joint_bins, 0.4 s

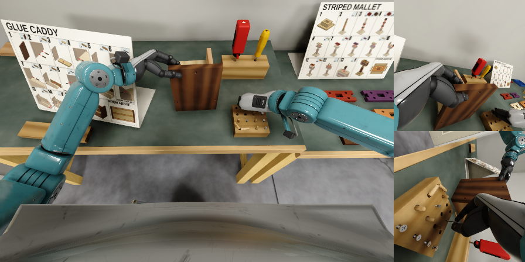R joints 44 54 -64 112 37 -34 -29, 502 -179 871, 63 -11 -77, 17 99 0, 0, tips 15 38 123, 16 58 125, 6 44 67. L joints 29 24 -23 105 59 -51 50, 527 56 992, -2 -90 -45, -100 0 4, 11, tips 16 -33 124, 22 -59 125, 5 -60 124. Torso joints 327. Base. Head 0 62. Camera 125 0 1363, 47 0 -88, 0 -100 0

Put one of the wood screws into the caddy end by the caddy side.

133 131 129 134 133 122 129 0 128 128 128 128 128 128 128 128 128 128 128 128 128 128 128 128 0 128 128 128 128 128 128 128 128 128 128 128 128 128 128 128
